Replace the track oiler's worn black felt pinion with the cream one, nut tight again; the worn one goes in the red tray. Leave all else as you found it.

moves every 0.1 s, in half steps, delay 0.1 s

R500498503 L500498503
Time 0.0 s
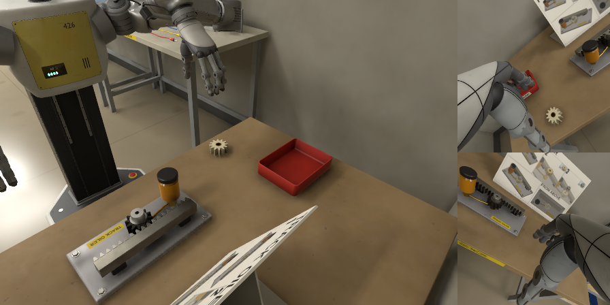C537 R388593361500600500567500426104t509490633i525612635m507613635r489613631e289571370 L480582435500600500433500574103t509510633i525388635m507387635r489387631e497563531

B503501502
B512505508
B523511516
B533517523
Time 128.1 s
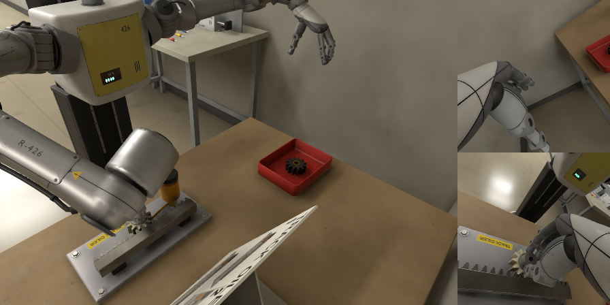C537 R453616353499600499474500597017t516533633i526568635m506565634r489545561e383544351 L562582487500600500420500560103t509510633i525388635m507387635r489387631e522557586

R490500501500626497500t501526490
R493500501502626499500t501527490m500492496
R493498501502626499500t502529489i498485495m500490496
R493498504500620497500t502531487i498484494e408470518
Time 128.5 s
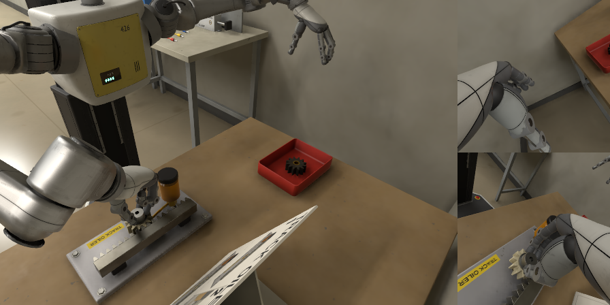C537 R453616352499600499559501581018t516533634i526568635m507566634r489547560e361540352 L562582487500600500420500560103t509510633i525388635m507387635r489387631e522557586

R492498507502606496500t502532487i497484494m499489495e432464522
R497498503502568496500t502530488i496486495m499486494e462476514
Rt502530488m499484493
R502498499499506498500t502531487
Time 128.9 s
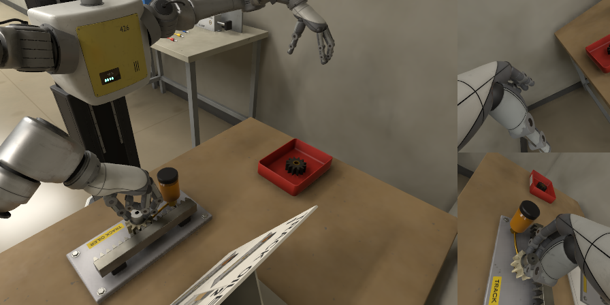C537 R452616353500600501594500534018t516533633i527565634m507569635r489547560e351535355 L562582487500600500420500560103t509510633i525388635m507387635r489387631e522558585

Rt502531487
Rt502531487
R502498499500504500500t502531487
R502498499500520500500t502531487
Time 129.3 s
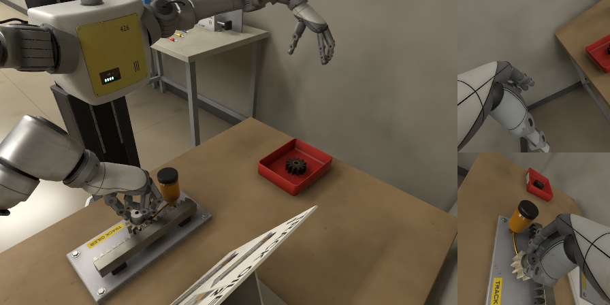C537 R452616353500600500594500533018t516533633i527566634m507569635r489547560e351535355 L562582487500600500420500560103t509510633i525388635m507387635r489387631e522558585

R502498499499536498500t501531487
R502498496499548498500t501531487
R502498493499550498500t501530488i497490496
R501498492499540498500t501529488m499483493e511470509
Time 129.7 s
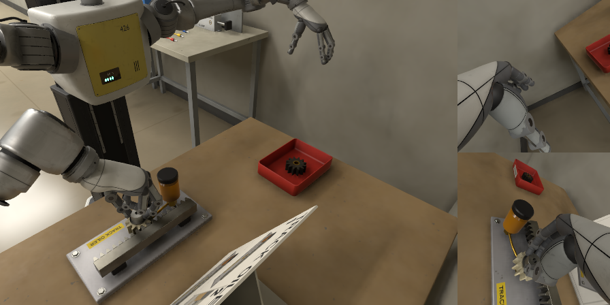C537 R452617354500600501600500509015t516534633i526563634m507569635r489547560e350530357 L562582487500600500420500560103t509510633i525388635m507387635r489387631e522558585

R501498492500526500500t501529488i498492497
Rt501529488m499484493
Rt501529488
R499498493497502500500t501528489
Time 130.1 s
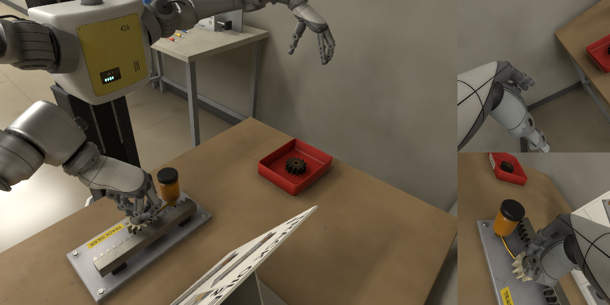C537 R453616354500600501600500494016t516534633i526564634m507569635r489547560e351527357 L562582487500600500420500560103t509510633i525388635m507387635r489387631e522558585

Rt500528489
Rt500528489i498492497
Rt500521493i498494498m499488496
Rt500508498i499498499m500496499
Rt500500499i500501500m500501500
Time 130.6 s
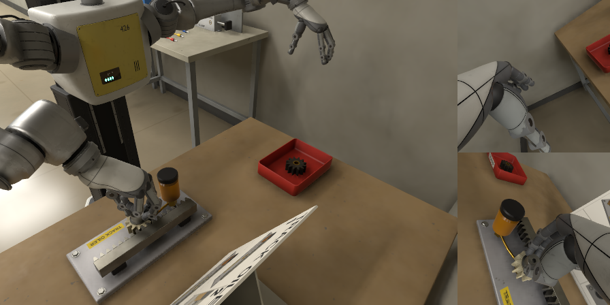C537 R453616354500600500600500494017t516533634i526564634m508569635r489547560e351527358 L562582487500600500420500560103t509510633i525388635m507387635r489387631e522558585

Rt500500499
R498496494500500500500t500500499
R496480498i500500499m500501500
R496462498t500499500i500502500m500503500
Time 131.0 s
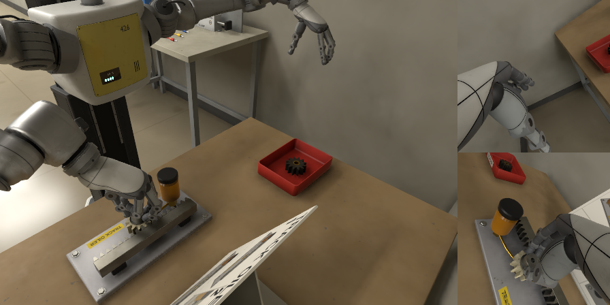C537 R453616353500600501600500494022t515531633i526567635m508571635r489547560e350527358 L562582486500600500420500560103t509510633i525388635m507387635r489387631e522558586

R489448496499498498500t499494501i499507500m500506500r500499503
R478440490500494500500t498491501i500512501m499509500r500497506
R463432482500486500500t498489501i500513501m499511500r500497507
R454424474500482500500t498490500i500512501m499511500r500498507e444526508
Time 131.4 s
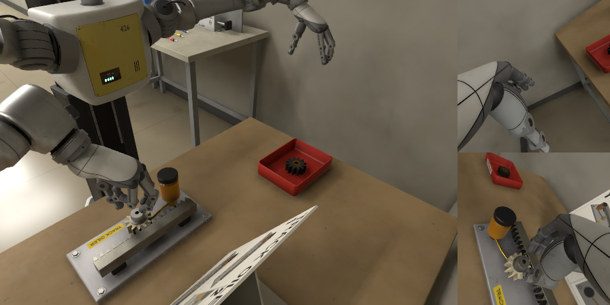C537 R451607351500600500600500495034t514525634i526574635m507577635r489545563e345526359 L562582487500600500420500560103t509510633i525388635m507387635r489387631e522558586

R448424470500480500500t498489500i500511500m500511500
R451432471500482500500t498489500i500511500m500511500r500500503
R463446479500486500500t498489500i500511500m500511500
R474464485500490503500t499492500i500509500m500508500
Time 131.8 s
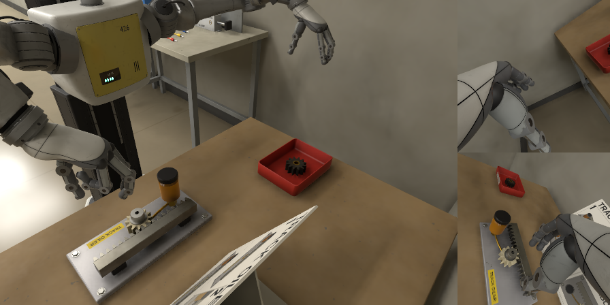C537 R440591345501600500600499510066t512510634i526592636m507594635r489543571e333531362 L562582486500600500420500560103t509510633i525388635m507387635r489387631e522558586

R486480493500494503500m500503500
Rt500498500
hold
R497498503
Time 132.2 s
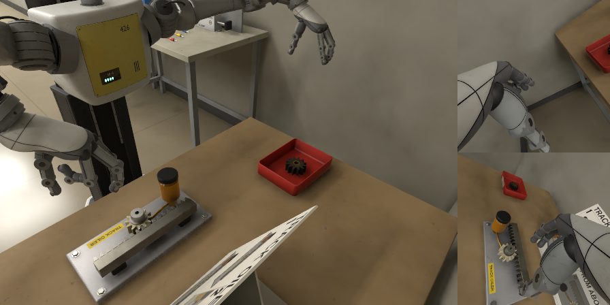C537 R438588343500600500599500513079t511504634i526599635m507599635r489543571e332531363 L562582486500600500420500560103t509510633i525388635m507387635r489387631e522558585

hold
hold
hold
hold
